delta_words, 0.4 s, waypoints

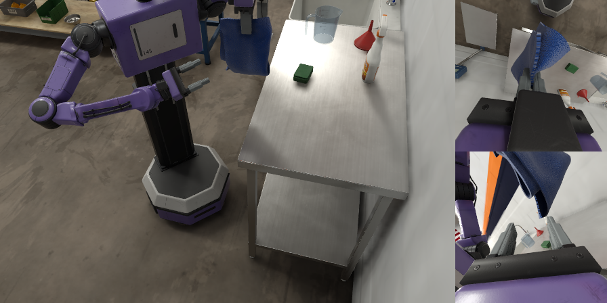R -127 746 974, 92 -24 31, 39 51 -77, 60. L 25 562 927, 2 100 6, 19 -7 98, 8. Camera 1951, -4 77 64, 100 5 0

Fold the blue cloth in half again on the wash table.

R right 0 L left 27 up 20 near 1 cw 10 close 3
